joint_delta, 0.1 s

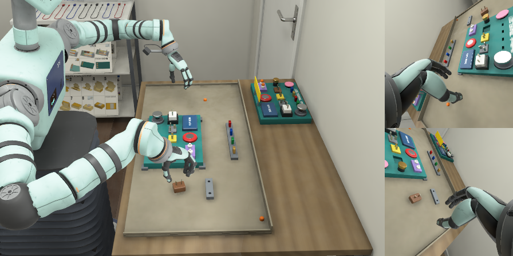R joints 38 82 -22 119 99 -71 33, 483 -289 949, 1 0 -100, 86 52 1, 39, tips 12 14 105, 18 65 106, 4 65 105. L joints 44 68 -24 119 98 -83 33, 485 226 934, 0 1 -100, -75 66 1, 51, tips 13 -8 105, 18 -72 105, 3 -71 105. Torso joints 205. Base. Camera 513 -1069 1670, 1 81 -59, 100 -2 -1

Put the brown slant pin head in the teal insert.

R501501499499503497496500t500500500i500500500m500499500 L553424446503465471531492t500496500i500504500m500504500 B500500500
